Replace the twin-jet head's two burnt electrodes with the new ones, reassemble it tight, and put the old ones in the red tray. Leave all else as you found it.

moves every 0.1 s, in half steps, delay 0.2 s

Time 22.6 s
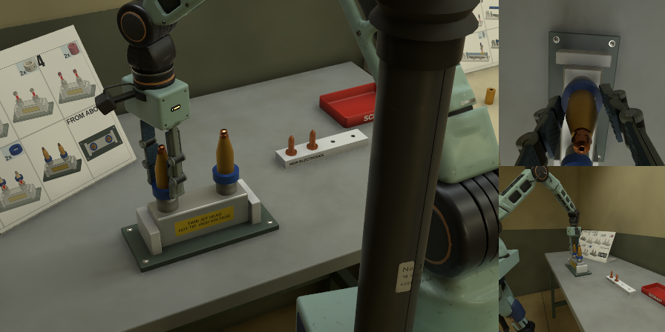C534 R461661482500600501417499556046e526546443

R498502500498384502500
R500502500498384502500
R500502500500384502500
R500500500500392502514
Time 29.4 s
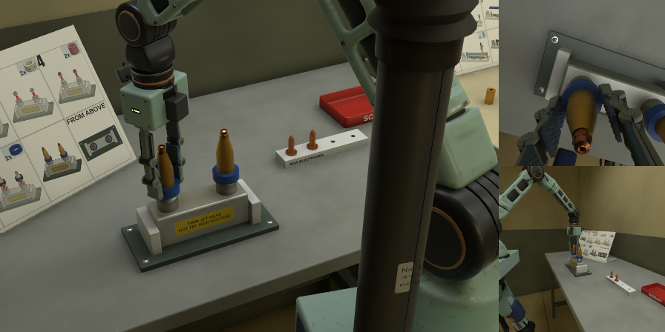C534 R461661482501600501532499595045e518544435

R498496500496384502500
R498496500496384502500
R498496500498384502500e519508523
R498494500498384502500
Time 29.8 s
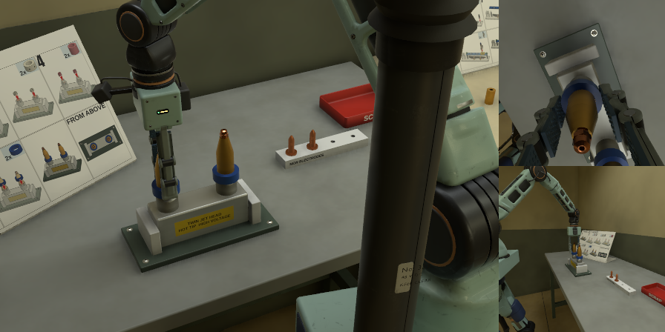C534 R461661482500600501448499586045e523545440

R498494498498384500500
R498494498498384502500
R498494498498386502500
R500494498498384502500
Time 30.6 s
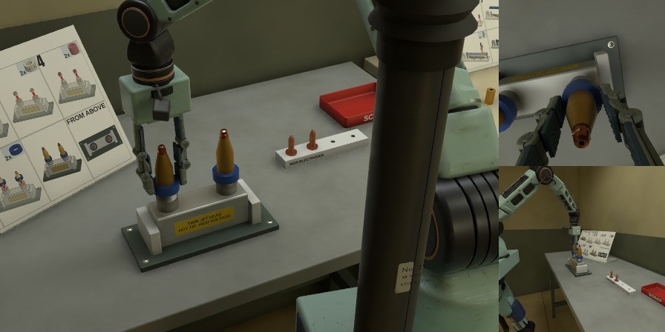C534 R461660482500600500424500435045e533551451

hold
hold
R502502498500500500500
hold
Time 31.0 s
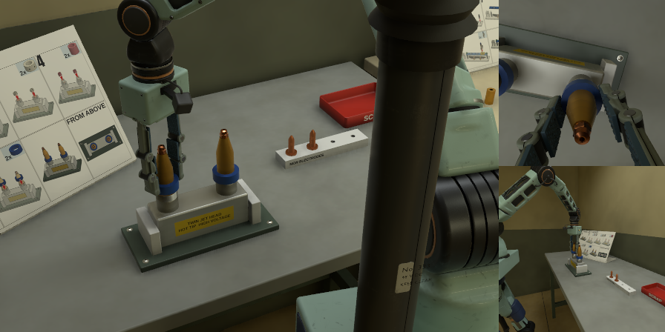C534 R461659482500600500439500421045e533551452

R500500500
R500496500
R500480500
R500460500
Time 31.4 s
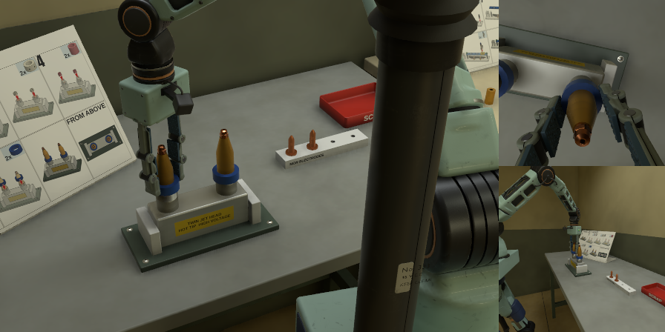C534 R461660482500600500439500421045e534551452

R500442500
R500432502
R498422502500506500500
R496420502498518500500
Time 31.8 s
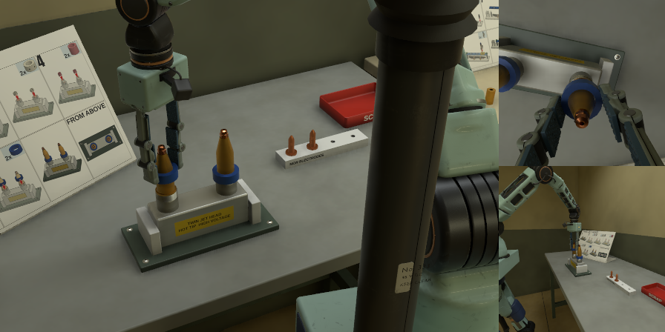C534 R461650482500600500439500421045e536547448

R480432509498550498500
R459450518498582498500
R443478524500596498500
R435498527502602498500
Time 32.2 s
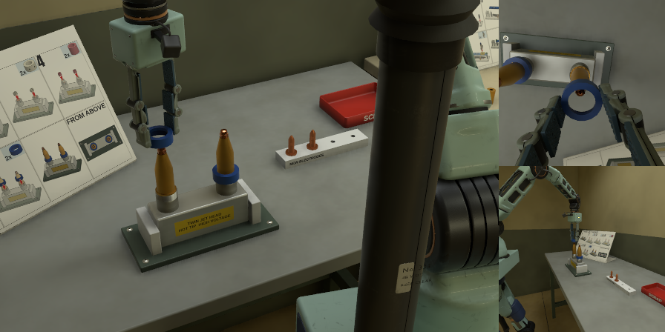C534 R458634483500600500420500440045e532545444

R437518527502600498500
R443534526500600498500
R451546524502600500500
R455556520502602500500
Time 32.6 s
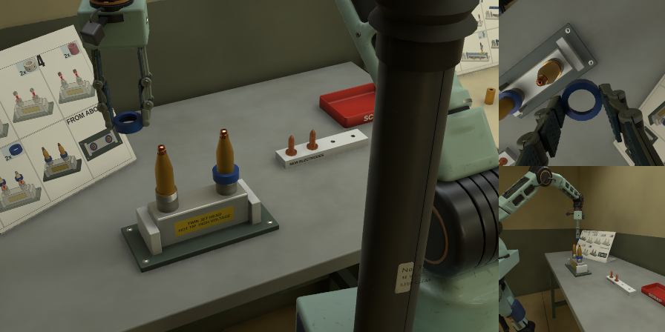C534 R445634489501600499401501511045e517553446

R463562515502600500500
R469566513502600500500
R476568511502602500500
R482570509500602498500
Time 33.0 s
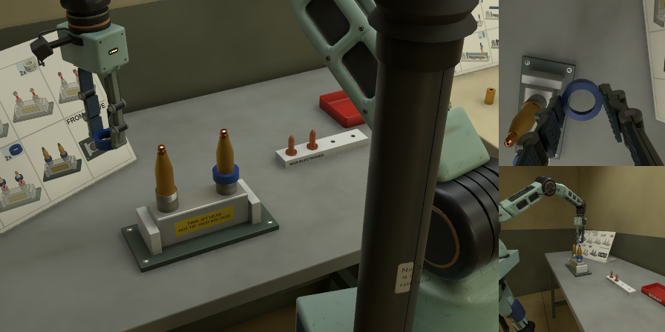C534 R436647493500600500436501577045e507562447

R486570507500600500500
R488572506502602500500
R490572504502600498500
R492574502500602498500
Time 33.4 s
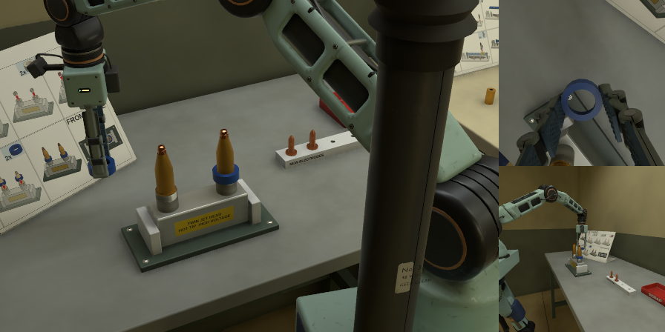C534 R432662495500600500507500600045e499569446

R494572504500600500500
R498570502502596500500
R500552500502574500500
R500534498500548500500
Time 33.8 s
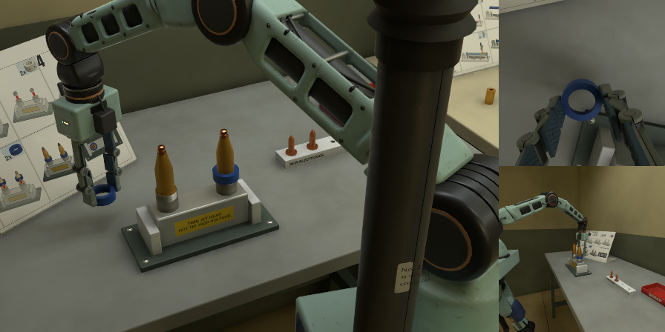C534 R430678496500600500574500568045e493577445

R500514500500522500500
hold
hold
hold
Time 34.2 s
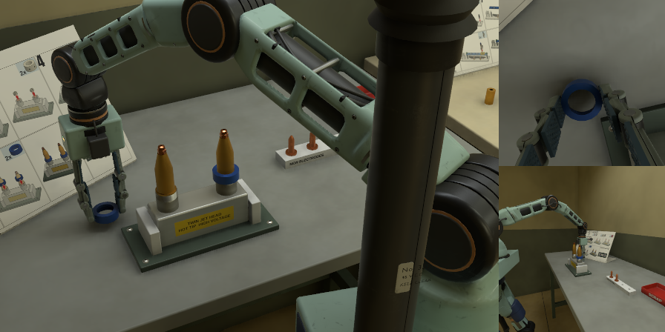C534 R430684495500600500591500542045e491579445

R502510500
R502520500
R500522500
R500514502500500500515
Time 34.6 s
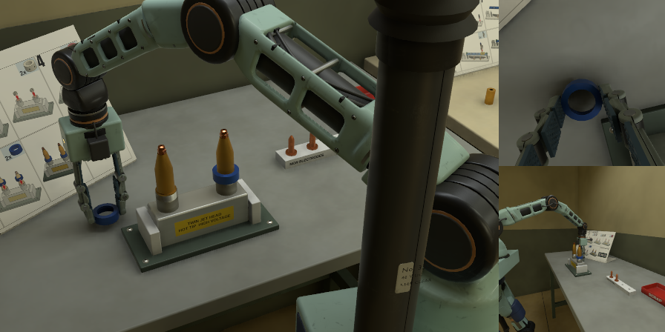C534 R430687495500600500591500542045e491580445

R500506500
hold
hold
hold
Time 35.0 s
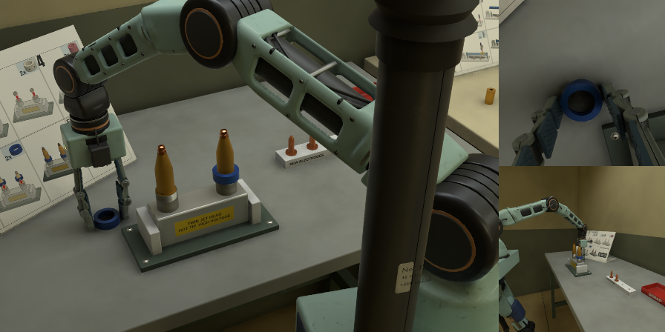C534 R430689496500600500591500542060e491581445

hold
R500478500500500500488
R502454502
R516428507
R532414509
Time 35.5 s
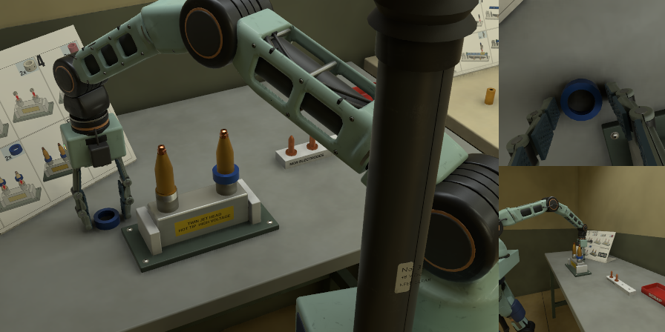C534 R430685496500600500591500542056e492578445

R546408510
R554410506
R558414498
R561416488
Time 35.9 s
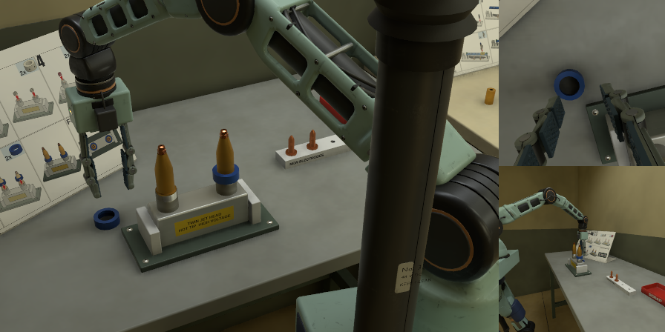C534 R438667497500600500591500542048e500564442

R559418478
R557420470
R554426456
R550432446
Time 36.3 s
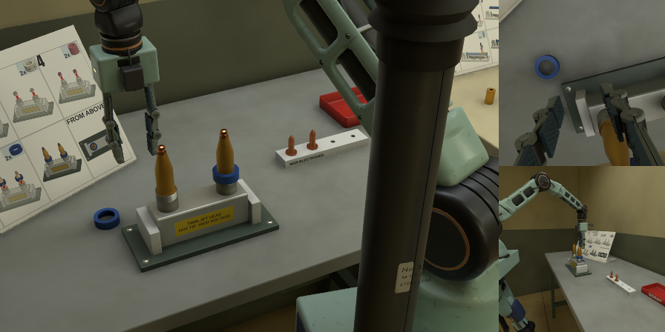C534 R451649494499600500591500542048e512548435

R538454448
R522478459
R509494476
hold
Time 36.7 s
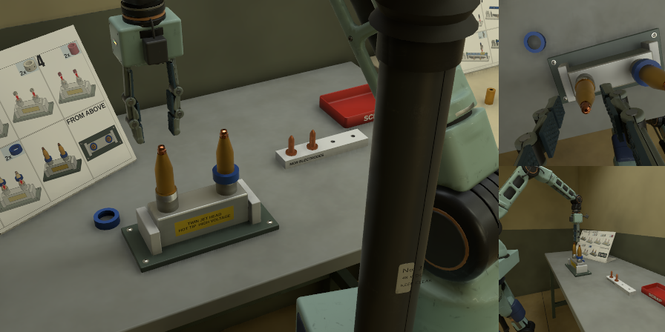C534 R461637484499600501591500542048e520538425

hold
hold
R500516498500500500500
R502534496
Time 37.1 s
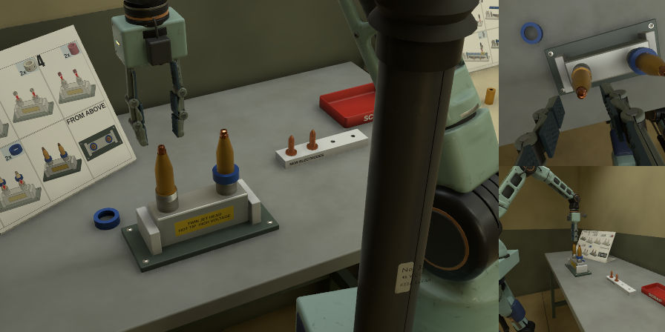C534 R461636482500600500591500542048e521537425

R502556498
R500572500
R500574500
R500564498
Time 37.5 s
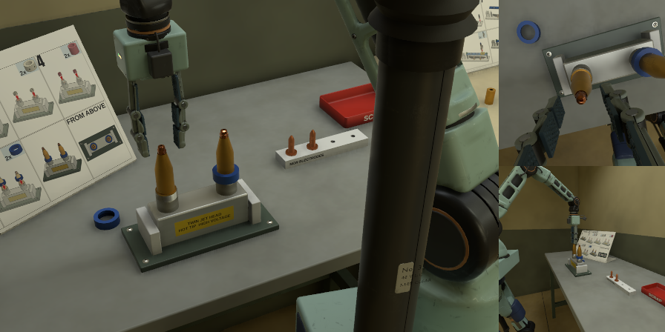C534 R462646481500600500591500542048e518540428

R500546500
R500526500
R502510500
hold
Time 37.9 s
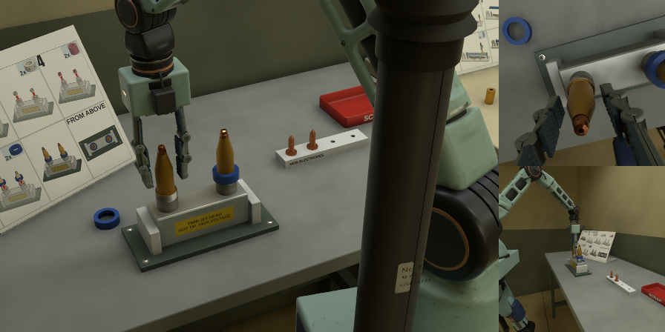C534 R461658481500600500591500542048e515543431

hold
R498500500500500500473
hold
R500500500
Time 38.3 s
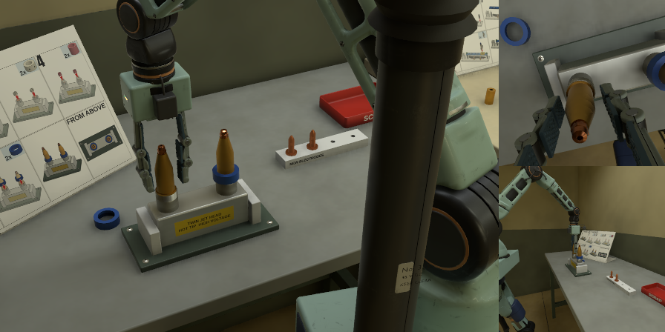C534 R461659481500600500591500542048e515543431

hold
hold
hold
hold
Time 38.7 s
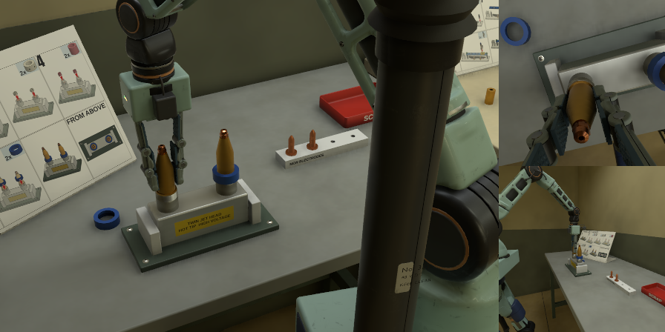C534 R461659481500600500591500542030e515543431

hold
R500482500
R500462500
R498440500
R492430496
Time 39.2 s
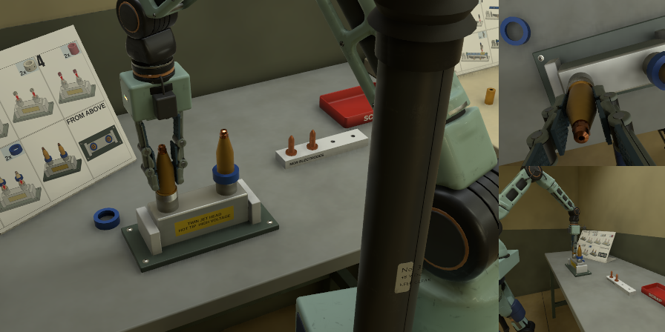C534 R461656482500600500591500542030e517542429

R469444483
R441468470
R422506461
R416532457
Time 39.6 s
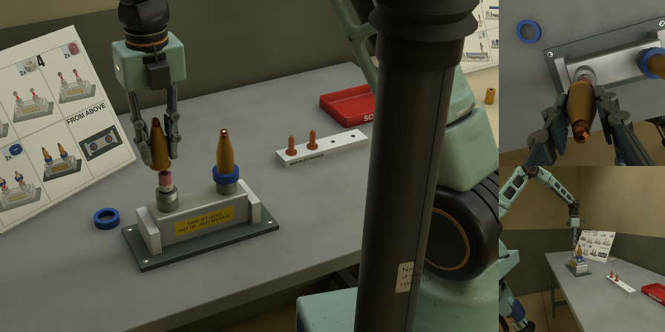C534 R457644479500600500591500542030e516540426

R420554457
R430570461
R441586468
R453594476
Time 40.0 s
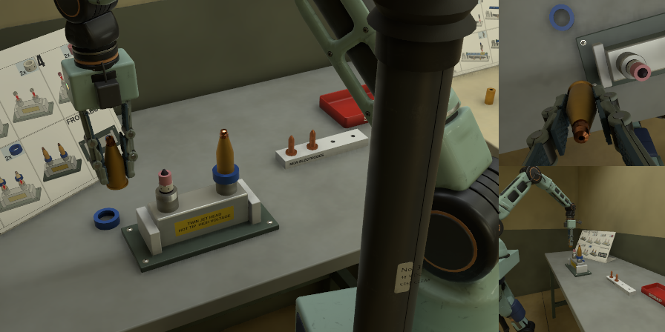C534 R439652470501600500591499542030e504548427

R469598485
R480598489
R490578494
R498548500
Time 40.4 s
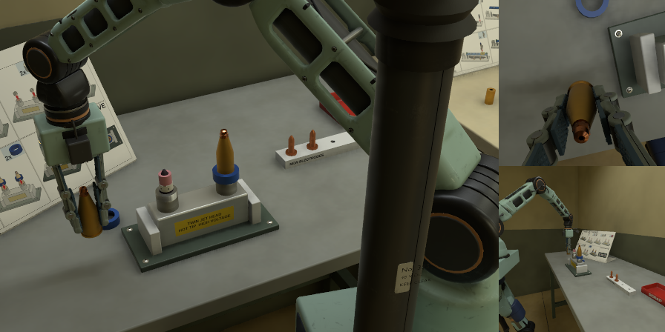C534 R430673465501600500591500542030e494559429

R502522500
hold
hold
hold
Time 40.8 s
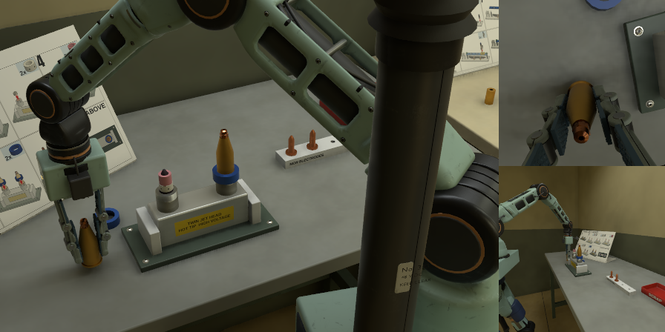C534 R429683464500600500591500542030e492562430

R500508500
R500518500
R500520500
R500514500500500500518
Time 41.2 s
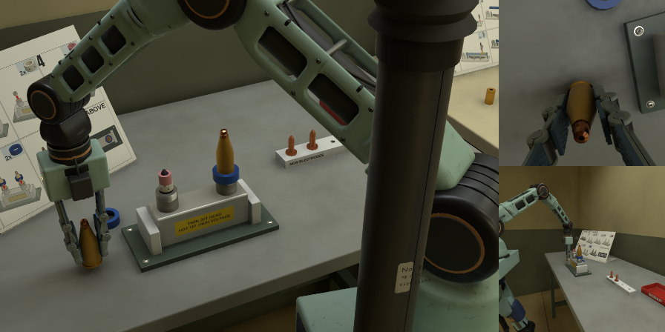C534 R429684464500600500591500542030e491563431

R502508500
hold
hold
hold
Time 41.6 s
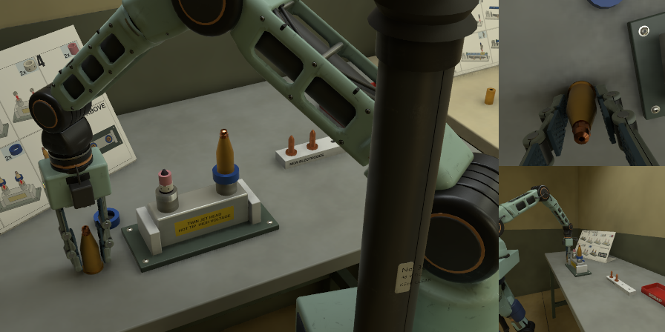C534 R429686464500600500591500542047e491564431

hold
R500478500
R500450500
R500420500
R500404502500500500490
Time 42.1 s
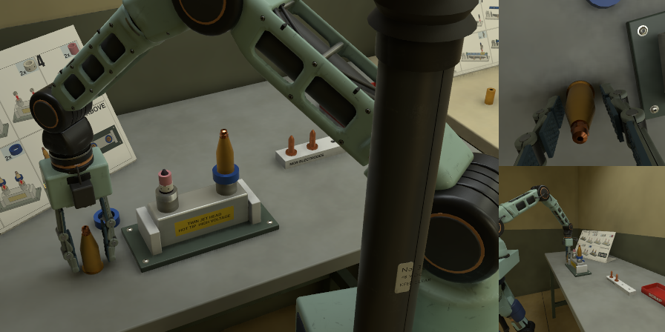C534 R429683465500600500591500542048e492561430

R508396506
R520398511
R539410522
R559424532
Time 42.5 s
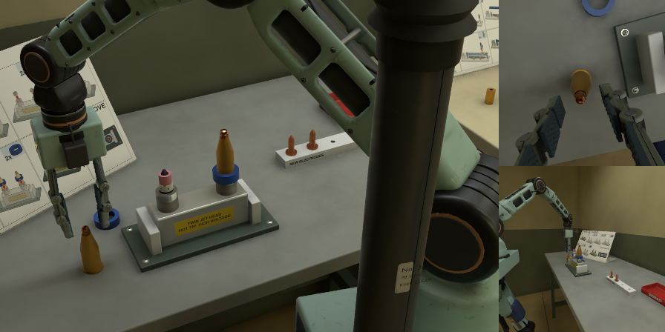C534 R431662465499600500591500542038e500551427

R576442541
R584456545
R588474548
R584492545
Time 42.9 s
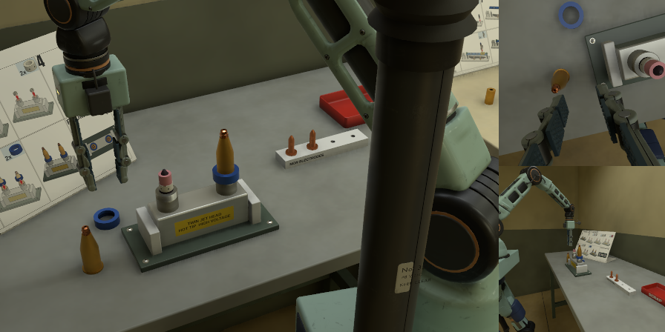C534 R444647473499600500591501542038e512542426

R565512535
R535524519
R514520509
R504508502
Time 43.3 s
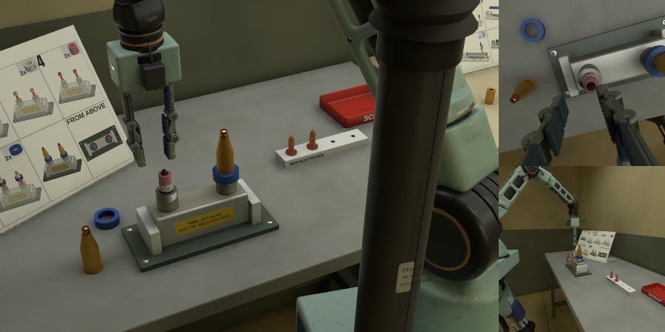C534 R460647481499600500591501542038e518540428

hold
hold
R500512500
R500524500
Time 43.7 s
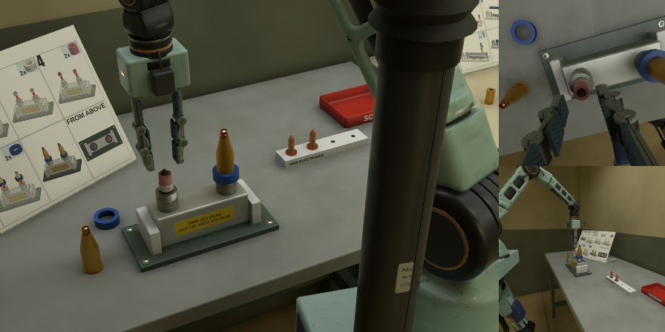C534 R461649482500600500591500542038e518540428

R500532500
R500534500
R500526500
R500516498
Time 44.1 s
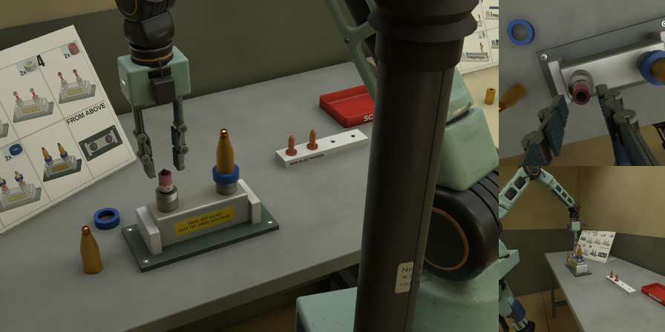C534 R461654482500600500591500542038e517542430

R500506498
hold
hold
R500500502500500500474
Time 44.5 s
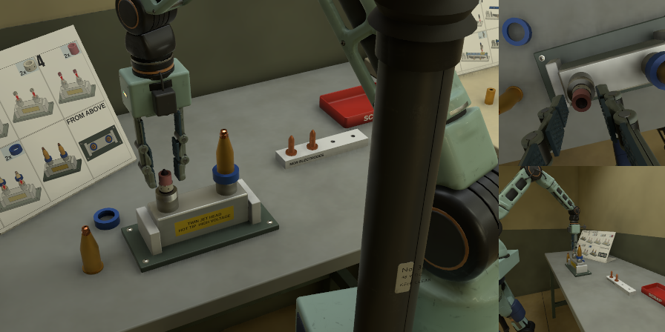C534 R461657481500600500591500542038e516542430

hold
hold
hold
hold
hold
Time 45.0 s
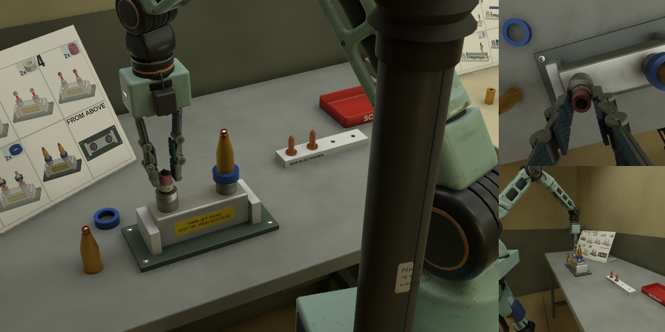C534 R461657482500600500591500542021e516542430

hold
hold
R500484498
R500466498
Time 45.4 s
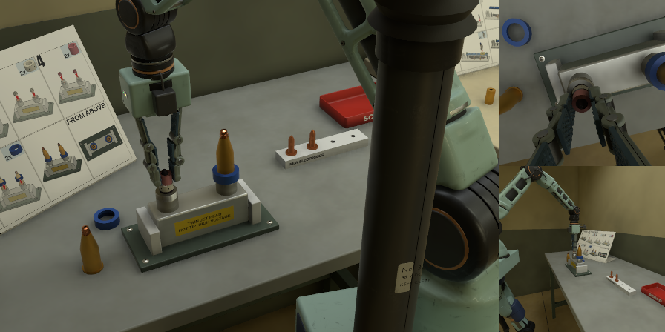C534 R461657482500600500591500542020e516542430

R496450496
R489450488
R465466465
R446490440
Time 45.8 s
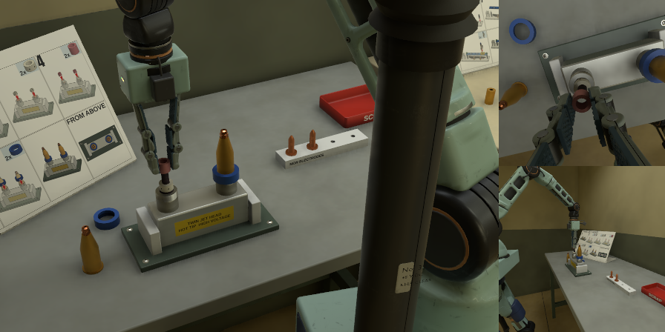C534 R460648480500600500591500542020e518539427

R439518429
R441540430
R447560436
R452570444
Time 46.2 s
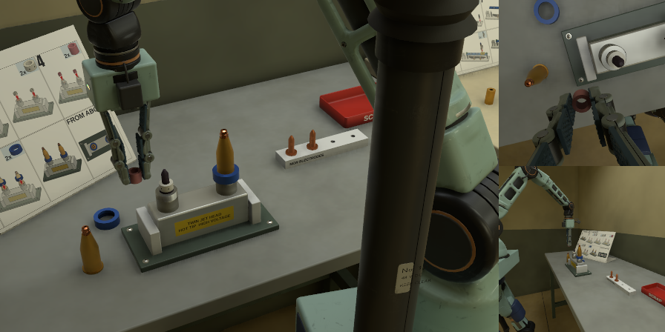C534 R448650466501600500591499542020e512541423

R458584452
R466592461
R477596473
R489594484
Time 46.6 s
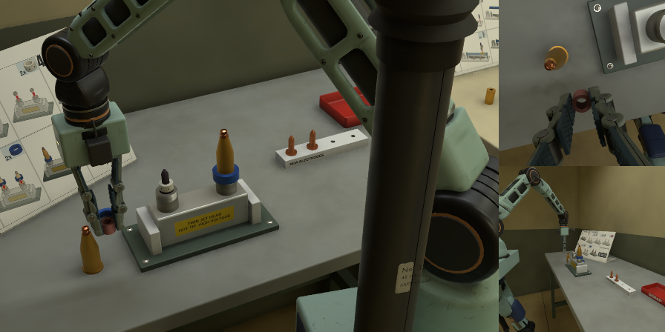C534 R439668456501600500591499542020e502548423

R494570494
R498546498
R500520500
R502506500
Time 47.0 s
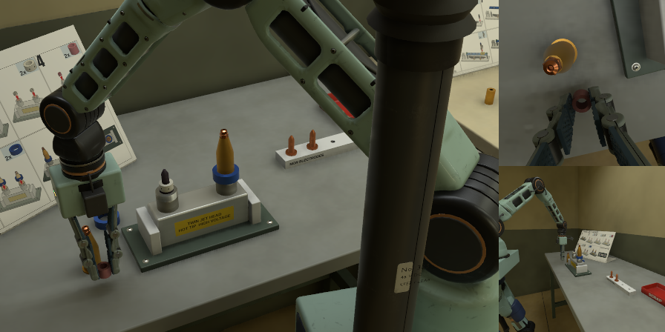C534 R437684453500600500591500542020e495555426

hold
hold
R500510500
R500520500
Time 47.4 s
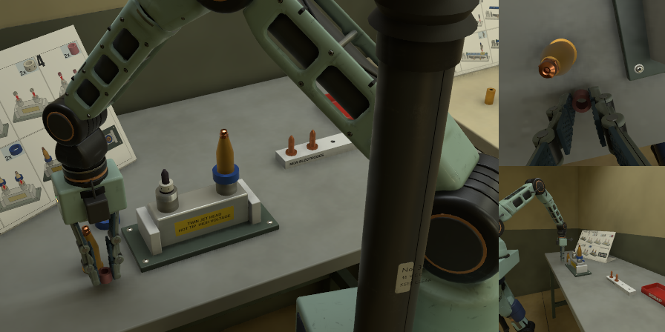C534 R437685453500600500591500542020e495556426

R500520500
R500514500500500500517
R500508500
hold
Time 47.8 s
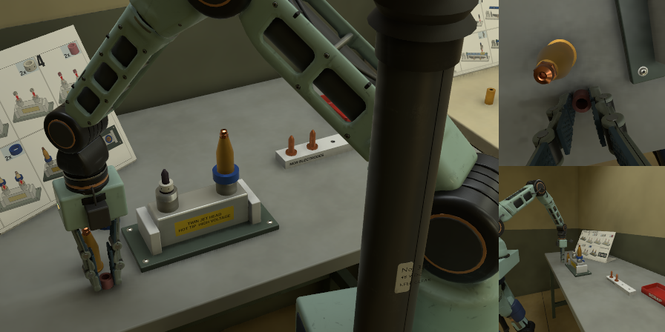C534 R437689453500600500591500542022e493558427

hold
hold
hold
R500478500
R500452502
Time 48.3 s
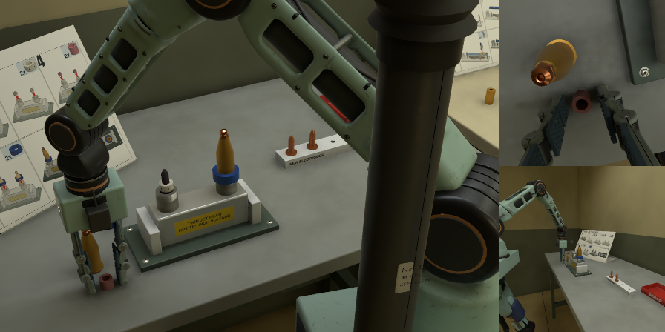C534 R437689453500600500591500542038e493558427

R504422504500500500505
R508404510
R515398519
R523402527500500500497
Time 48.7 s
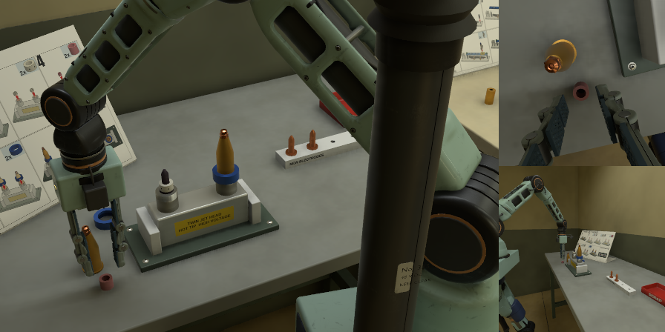C534 R438674454500600500591500542043e500550424

R532412537
R540420548
R550430560
R557442568
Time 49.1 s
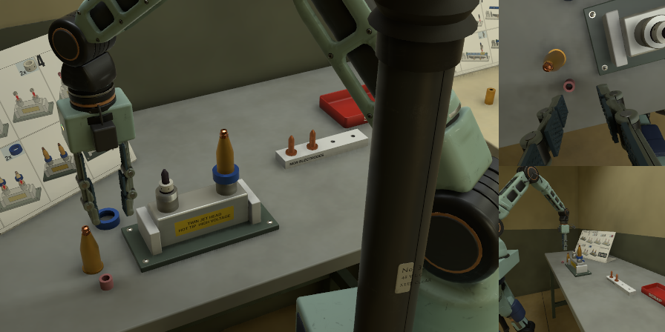C534 R445654462499600500591501542040e510541422

R561466573
R561486573
R546510554
R527524531
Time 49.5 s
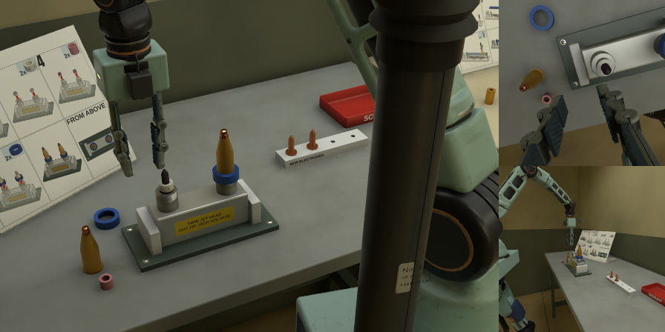C534 R458645477499600500591500542040e518539426

R511520512
hold
hold
hold
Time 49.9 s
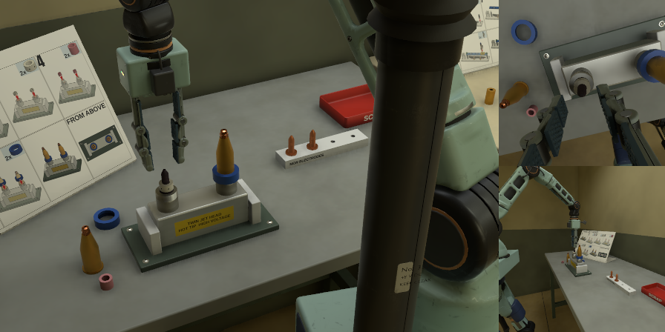C534 R462648482500600500591500542040e518540428

R500516500
R500534500
R500548500
R500548500
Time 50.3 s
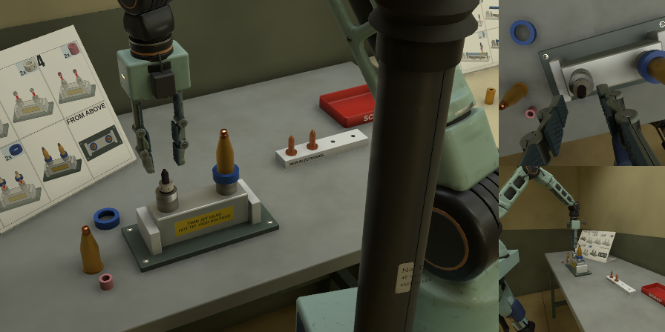C534 R462652482500600500591500542040e517541429

R502536498
R500520498
R500508500
hold
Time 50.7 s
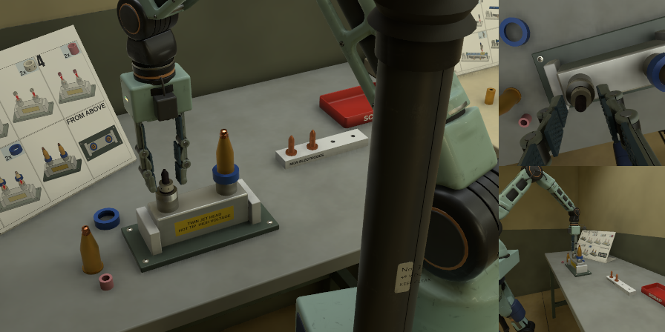C534 R462660482500600500591500542040e515543431

R500500500
R500500500500500500474
hold
hold
